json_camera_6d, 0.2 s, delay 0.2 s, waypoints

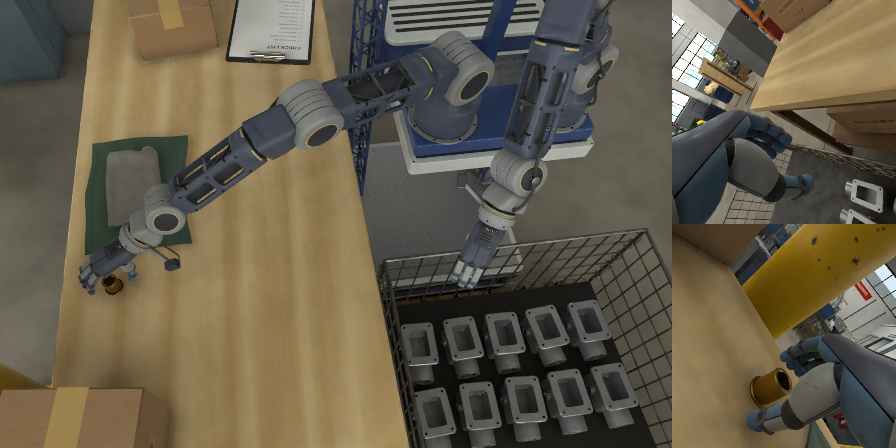R -454 119 1092, -28 59 76, -83 25 -50, 65, tips 13 1 104, 17 78 105, 3 78 105, -11 78 102. L 244 84 1038, -7 56 83, 45 -72 52, 41, tips 13 -12 104, 17 -66 105, 3 -66 105, -10 -66 102. Camera 1049, 3 -49 -87
{"right": {"position": [-0.454, 0.119, 1.092], "rotation": [0.483, 0.771, -0.415, -0.828, 0.250, -0.501], "gripper": 0.065, "thumb": [0.013, 0.001, 0.104], "index": [0.017, 0.078, 0.105], "middle": [0.003, 0.078, 0.105], "ring": [-0.011, 0.078, 0.102]}, "left": {"position": [0.244, 0.084, 1.038], "rotation": [-0.890, -0.409, 0.200, 0.450, -0.724, 0.522], "gripper": 0.041, "thumb": [0.013, -0.012, 0.104], "index": [0.017, -0.066, 0.105], "middle": [0.003, -0.066, 0.105], "ring": [-0.010, -0.066, 0.102]}}

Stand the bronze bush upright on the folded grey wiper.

{"right": {"position": [-0.454, 0.118, 1.092], "rotation": [0.483, 0.771, -0.415, -0.828, 0.249, -0.502], "gripper": 0.056, "thumb": [0.013, 0.008, 0.104], "index": [0.017, 0.071, 0.105], "middle": [0.003, 0.073, 0.105], "ring": [-0.011, 0.074, 0.102]}, "left": {"position": [0.244, 0.084, 1.038], "rotation": [-0.890, -0.409, 0.200, 0.450, -0.724, 0.523], "gripper": 0.042, "thumb": [0.013, -0.012, 0.104], "index": [0.017, -0.067, 0.105], "middle": [0.004, -0.066, 0.105], "ring": [-0.011, -0.066, 0.103]}}
